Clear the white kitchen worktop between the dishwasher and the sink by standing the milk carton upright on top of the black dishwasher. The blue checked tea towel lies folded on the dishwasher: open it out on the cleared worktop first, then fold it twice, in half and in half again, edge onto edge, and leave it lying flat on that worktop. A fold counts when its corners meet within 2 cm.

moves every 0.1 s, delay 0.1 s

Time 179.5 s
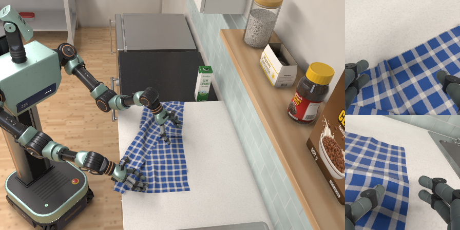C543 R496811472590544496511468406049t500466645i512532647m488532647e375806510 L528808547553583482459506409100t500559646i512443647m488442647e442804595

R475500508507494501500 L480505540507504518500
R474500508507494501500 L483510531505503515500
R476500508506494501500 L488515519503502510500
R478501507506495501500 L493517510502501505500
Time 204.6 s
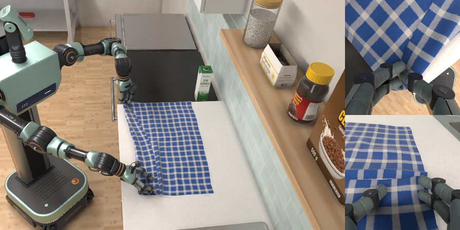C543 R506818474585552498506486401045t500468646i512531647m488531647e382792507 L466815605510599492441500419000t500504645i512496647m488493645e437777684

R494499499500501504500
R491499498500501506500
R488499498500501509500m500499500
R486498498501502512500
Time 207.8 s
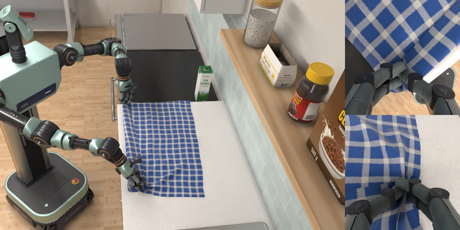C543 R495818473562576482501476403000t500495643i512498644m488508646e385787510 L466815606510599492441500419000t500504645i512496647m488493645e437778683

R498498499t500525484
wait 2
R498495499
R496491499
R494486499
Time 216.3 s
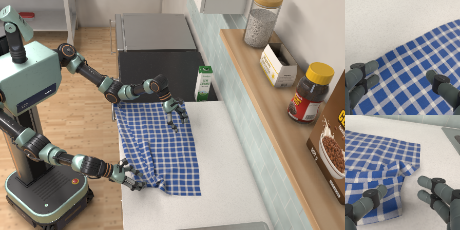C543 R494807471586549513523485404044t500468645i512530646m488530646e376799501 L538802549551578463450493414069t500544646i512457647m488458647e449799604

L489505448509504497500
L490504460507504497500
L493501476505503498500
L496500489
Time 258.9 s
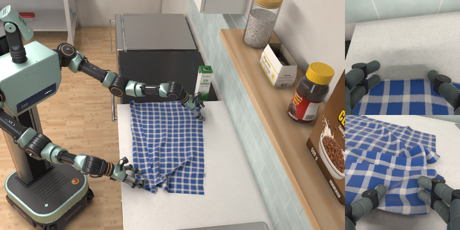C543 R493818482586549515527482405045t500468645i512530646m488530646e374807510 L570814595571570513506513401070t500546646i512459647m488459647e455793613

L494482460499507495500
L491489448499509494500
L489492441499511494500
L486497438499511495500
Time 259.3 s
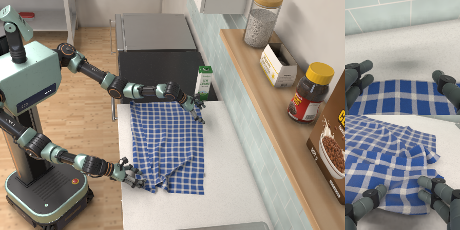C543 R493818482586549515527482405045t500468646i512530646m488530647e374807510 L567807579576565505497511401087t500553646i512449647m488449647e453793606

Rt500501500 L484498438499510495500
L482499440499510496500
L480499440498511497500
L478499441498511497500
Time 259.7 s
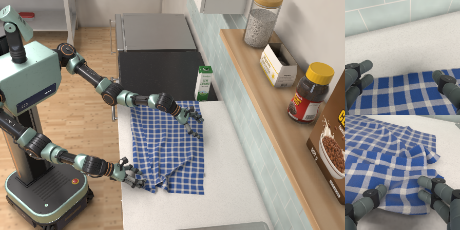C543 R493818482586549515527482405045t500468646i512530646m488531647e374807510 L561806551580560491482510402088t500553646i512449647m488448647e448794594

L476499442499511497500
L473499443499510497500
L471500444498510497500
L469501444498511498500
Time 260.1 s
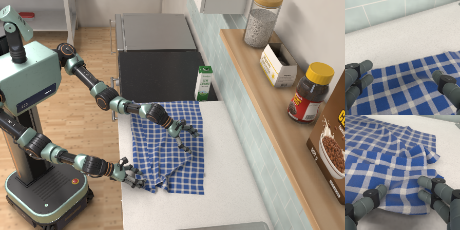C543 R493818482586549515527482405044t500469646i512530646m488530647e374807510 L551806525580556478467510406088t500553646i512449647m488448647e442794584

L470501448499510498500
L476506460500508498500
L481512471499506498500
L489518484499503499500
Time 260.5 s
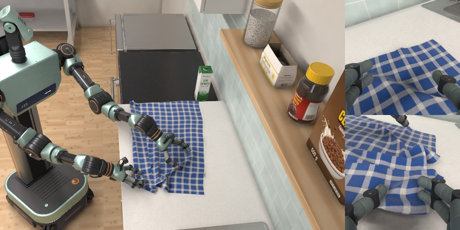C543 R493818482586549515527482405044t500469646i512530646m488530647e374807510 L538808502577553466454510412088t500553646i512448647m488448647e435793575

L495521495
L498518500500501500500
L499513501
Rt500500499 L499507501
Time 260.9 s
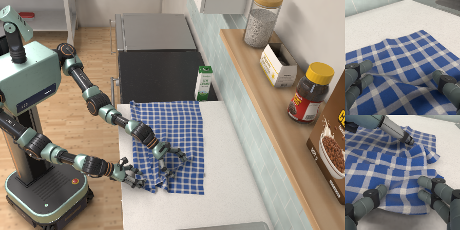C543 R493818482586549515527482405044t500469646i512530646m488530647e374807510 L536816498577553463451510413088t500553646i512448647m488448647e433794574

L499503501
Rt500499500 L499501501
hold
hold
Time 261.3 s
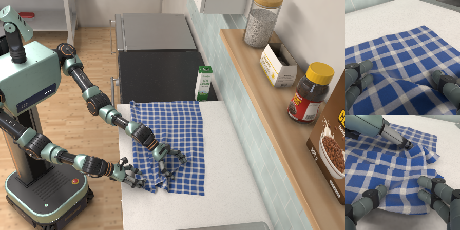C543 R493818482586549515527482405045t500468645i512530646m488530647e374807510 L536818498576552462451509413088t500553646i512448647m488448647e433795574

hold
L500500502500500499500
L503500503499501498500
L506500504499501497500
L508500505498501496500t500500499
L510500505498502495500
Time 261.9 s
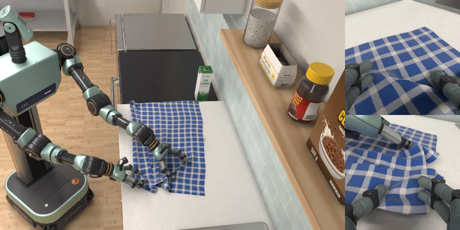C543 R493818482586549515527482405045t500468645i512530646m488530647e374807510 L537818499577550461450509414088t500553646i512448647m488448647e433796575

Rt500501500 L511499506498502495500
L510499506498502495500t500499500
L509500505498502495500
L509500506498502496500
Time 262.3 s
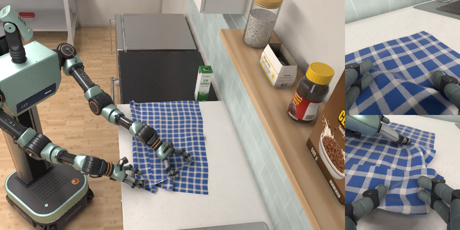C543 R493818482586549515527482405044t500469645i512530646m488530647e374807510 L542819500579543457449510415088t500554645i512448647m488448647e435796578

L510500506498502496500t500499501
L510500506498501496500
L509500506498501497500
Rt500499500 L506499505499501497500
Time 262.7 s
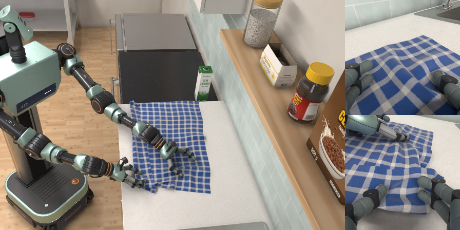C543 R493818482586549515527482405044t500469645i512530646m488530647e374807510 L547819502581537454447510416088t500554645i512448647m488448647e438795580

L504499503
Rm500500501 L502499502500500499500
Lt500498500
hold
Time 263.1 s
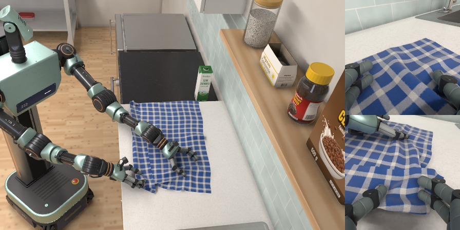C543 R493818482586549515527482405045t500468645i512530646m488531647e374807510 L549819503581534453447510416088t500554646i512448647m488448647e439794581

hold
R499496500t500505500i500496500m500495499 L498496501t500491500i500508500m500508500
R499492500t500518495i500487497m500485496 L498491502t500488500i500512500m500512500
R501487499500501500500t500530489i500477493m500475492 L499484503i500512500m500512500
R503483497500503500500t500531486i500475491m500474490 L500479506499499500500t500493500i500512500m500512500
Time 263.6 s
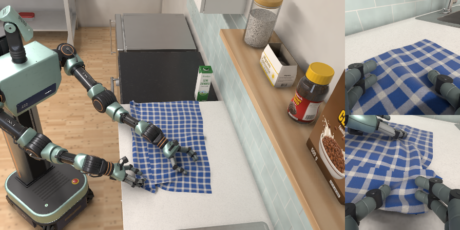C543 R493817481586549515527482405027t500479643i512523645m488522645e374807509 L550817504581534453447510416071t500545646i512456647m488456647e439794581

R506483494500505501500t500491504i500505503m500506503 L503477514498498500500t500496500i500512500m500512500
R509487490499507502500t500481509i500513506m500514506 L507478524498497500500t500496500i500511500m500511500
R513491487498509502500 L513483535497496501500t500490500i500505500m500505500
R515496485498511503500 L517486545496495502500t500499500i500501500m500501500
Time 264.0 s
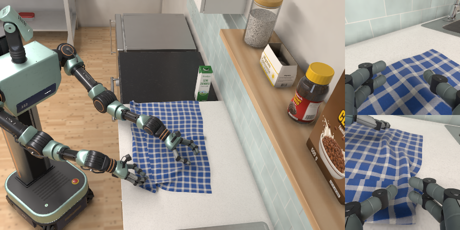C543 R497811477586551507519482403022t500480644i512520646m488519646e377802508 L552808511583533455450508414053t500539646i512469647m488469647e440797584

R513498486498510502500 L519490552495494502500t500486498i500510498m500510498
R511498488498509502500 L520491557495494502500t500497500i500502500m500502500
R507498491499507501500 L517493559496494502500t500495500
R504498494499504501500 L515494560496495502500
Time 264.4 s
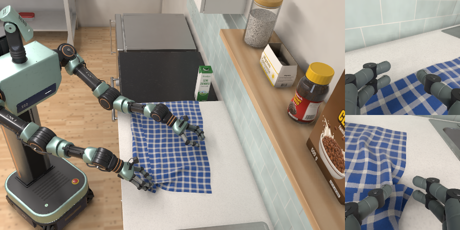C543 R504810471584554494506480402029t500476646i512523647m488523647e382793507 L562804535585533460457500410038t500530645i512474646m488474646e444802596

R500499498500502501500 L511496559497496503500
R499498500500501500500 L508495561498496504500
L503494560498497504500
L498494559499499504500
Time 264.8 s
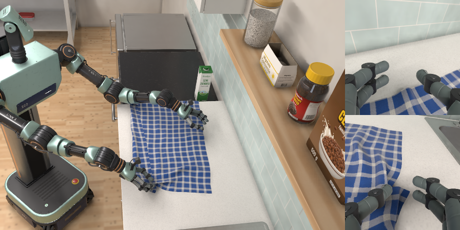C543 R505810470583555491503480402029t500476646i512523647m488523647e383790507 L567802561586536464463494407040t500529645i512472647m488472647e448806613

L490491558501501504500
L482487554502503505500
R497498500 L473483545504506505500
L465480538506509505500
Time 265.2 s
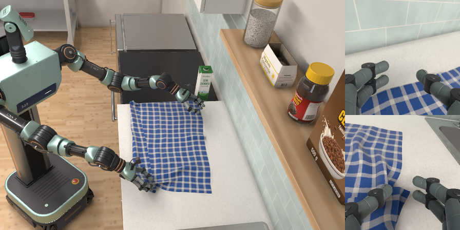C543 R505810470583555491503480402029t500476646i512523647m488523647e383790507 L562799586582543462461493408040t500529645i512472647m488472647e448806636

L455481527508512506500
L447482518510515507500
L443488509512516508500
L440494504514516509500
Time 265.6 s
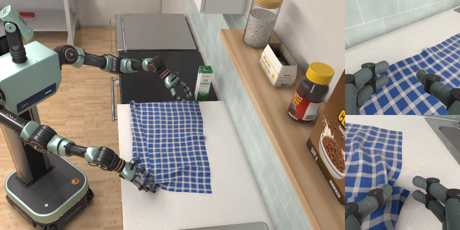C543 R504810470583555491503480402029t500476646i512523647m488523647e383790506 L541792597570555454445501417040t500529645i512472647m488472647e444797664

L440500500514516510500
L440503499514516511500
L449506501513513510500
L458506503511510508500
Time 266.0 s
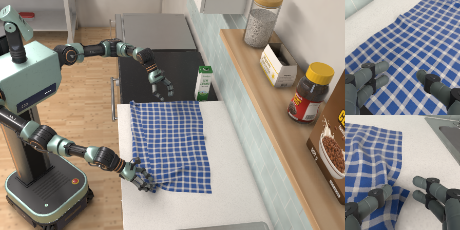C543 R504810470583555491503480402029t500476646i512523647m488523647e383790506 L516793597550573454427508432040t500529645i512472647m488472647e440778681

L462506502510509507500
L474504501506506505500e495474508
L489501501
L497499502500501501500
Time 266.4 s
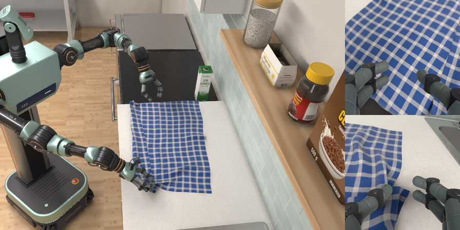C543 R504810470583555491503480402029t500476646i512523647m488523647e383790506 L503796598539582459420509441040t500529645i512472647m488472647e437764686

hold
hold
L497499501
hold
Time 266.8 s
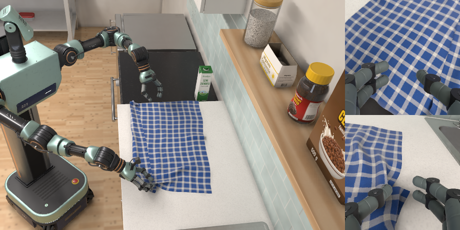C543 R504810470583555491503480402029t500476646i512523647m488523647e383790506 L503796598539583459419509442040t500529645i512472647m488472647e437762687

hold
hold
hold
R499502499t500499500i500501500m500501500
R500506499501500499500 Le501505498
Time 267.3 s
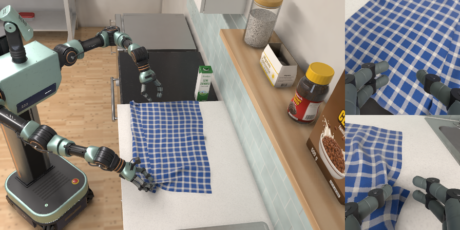C543 R505810470583555491503480402030t500476646i512523647m488523647e383790506 L503796598538583459419509442040t500529645i512472647m488472647e437762687

R501510498502500499500
R502512498502500499500
R501512498
R500510499501500499500
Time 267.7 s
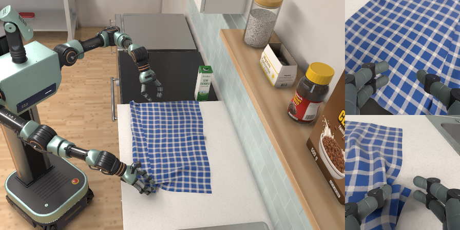C543 R506816469584554493503482402031t500475646i512524647m488523647e383788505 L503796598539583459419509442040t500529645i512472647m488472647e437762687

R499506500 Le502506498
R498503501t500504500i500495500m500496500
R498501502499500500500t500505500m500495500
R498500502497500500500t500505500i500495500m500495500
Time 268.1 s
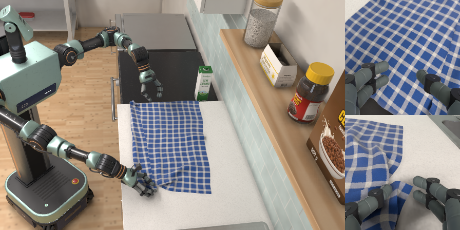C543 R506818469584553493503483402028t500477645i512522647m488522647e383787504 L503796598539583459419509442040t500529645i512472647m488472647e437762687

R498500501496500500500t500505500i500494500m500495500
R498500502496500500500t500505500i500495500m500495500 Le501505498
R497500502495500500500t500505500i500494500m500495500
R498500502494500500500t500504500i500494500m500495500
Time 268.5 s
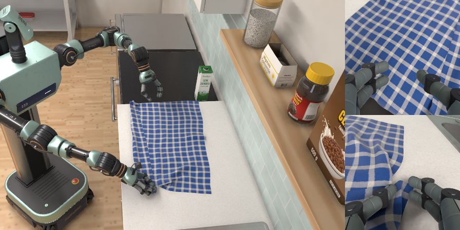C543 R506818470584553490503477403015t500484645i512516647m488516647e383789506 L503796598539583459419509442040t500529645i512472647m488472647e437762687

R498500502495500500500t500504500i500494500m500495500
R498500502495500500500t500504501i500494500m500494500 Le501504498
Rt500504501i500494500m500494500
R498500502t500505500i500494499m500494499
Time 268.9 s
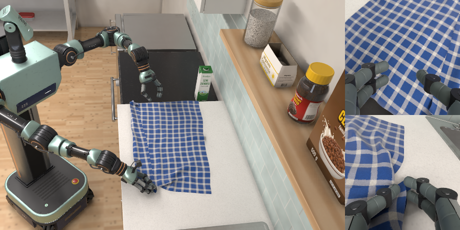C543 R506818471584552486503469405005t500489646i512509647m488512647e383792508 L503796598539583459419509442040t500529645i512472647m488472647e437762687

R498500502499500500500t500506499i500494499m500493499
Rt500506500i500494500m500492499 Le502503499
R498499501t500505500
R498499501t500506500m500491499 Le501505498
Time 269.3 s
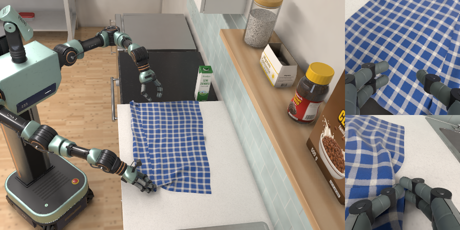C543 R506818471584551485503468405000t500493646i512503647m488509648e383793509 L503796598539583459419509442040t500529645i512472647m488472647e437762687

R498498501t500508496i500494497m500491496
R498497501t500520489i500484492m500481491
R497495500t500530480i500476486m500473485
R496492499t500527483i500479488m500476487
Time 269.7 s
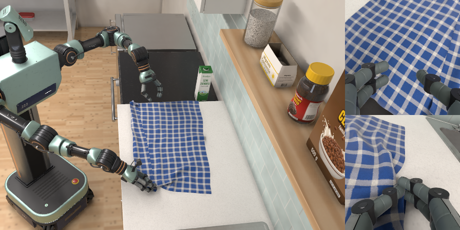C543 R506818471584552485503468405000t500495646i512500646m488507648e383793509 L503796598539583459419509442040t500529645i512472647m488472647e437762687

R495489499t500525485i500483490m500477488
R495487499
R495487500t500525484i500483490
R495488500t500526484m500476488
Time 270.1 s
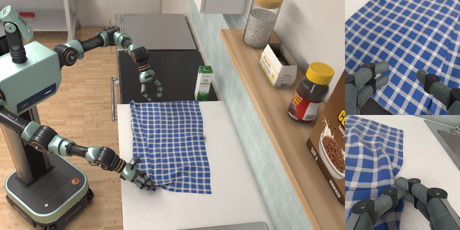C543 R505813471584552485503468405000t500496646i512499646m488507648e382794510 L503796598539583459419509442040t500529645i512472647m488472647e437762687

Rt500526483i500482489m500476487
R498497500t500527483m500475487
Rt500527482i500481488
Rt500528482m500474486
Rt500529481i500480488
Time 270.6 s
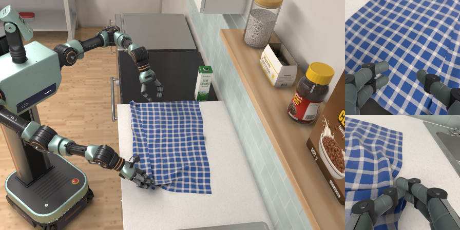C543 R504811471584552485503468405000t500496646i512498646m488507648e382795510 L503796598539583459419509442040t500529645i512472647m488472647e437762687

R496497499m500473485
R492495498t500530480i500480487
R487492495i500479487
R482488493t500530479m500472484
R478488492t500531479 Le502507498
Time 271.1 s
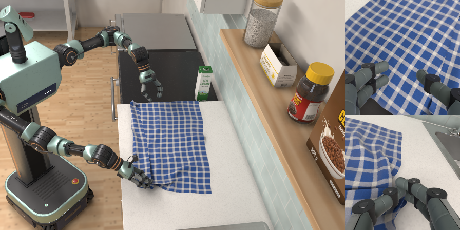C543 R501809470584552485503468405000t500496646i512498646m488507648e381797510 L503796598539583459419509442040t500529645i512472647m488472647e437761687

R476490491t500531478i500478486m500471483
R475495491500501500500
R475499491500502500500
R474504490500503500500
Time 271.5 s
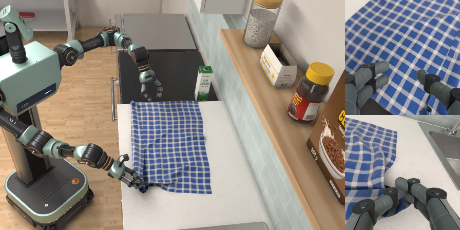C543 R492806466584552485502468405000t500496646i512498645m488507648e377804510 L503796598539583459419509442040t500529645i512472647m488472647e437762687

R475507490500503500500
R478509490500502500500 Le502506498
R479511490500502500500
R484510492500502500500
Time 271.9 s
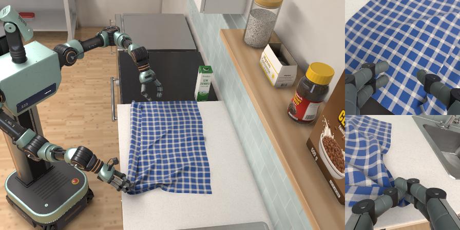C543 R481809462584552481498468405000t500496646i512497645m488507648e371812511 L503796598539583459419509442040t500529645i512472647m488472647e437762687

R489506495
R493502497500501500500 Le501504498
hold
Ri500480487
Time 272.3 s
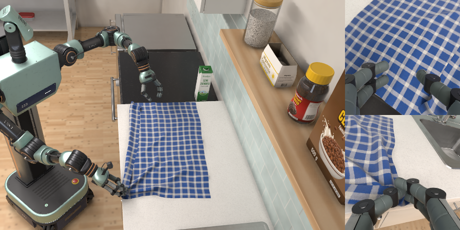C543 R476812460583552480496469405000t500497645i512496645m488507648e367816511 L503796598539583459419509442040t500529645i512472647m488472647e437762687

hold
Lt500502500i500498500m500498500
L500499499t500510500i500490500m500490500
L502499494499500500500t500512500i500488500m500488500
